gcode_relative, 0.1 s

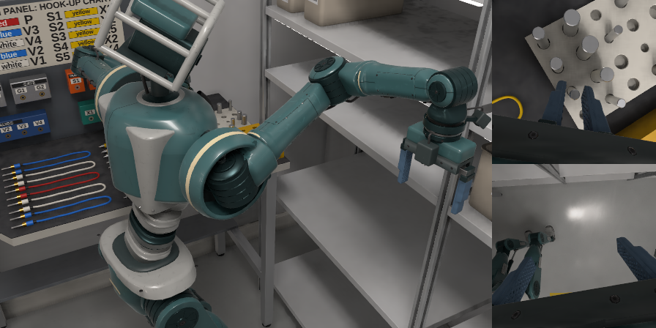R 317 -490 365, 0 0 -100, 0 -100 0, 110. L 405 535 50, 34 26 -91, 61 -79 0, 22. Base. Camera -423 -935 936, 49 68 -54, 81 -59 -1

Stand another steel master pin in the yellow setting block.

T2 G91 G1 X0.0 Y0.0 Z0.0 A0.0 B0.0 C0.0 S0.0
